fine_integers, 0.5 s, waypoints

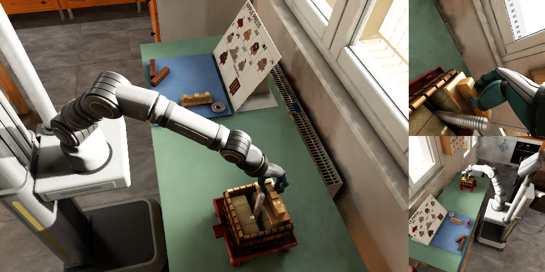R 571 -291 202, 1 -30 -95, 100 5 -1, 15, tips 14 26 104, 18 53 105, 4 54 105. Base. Camera 289 -677 987, 14 61 -78, 98 -22 1
57070,-29146,20167,20069,21100,-3131,1495,1356,2571,10391,1824,5301,10485,415,5351,10495,0,0,0

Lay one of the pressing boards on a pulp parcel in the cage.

56800,-29401,18310,20075,21082,-3128,2,1501,4173,9874,1711,4255,10090,419,4661,10204,1,-8,1
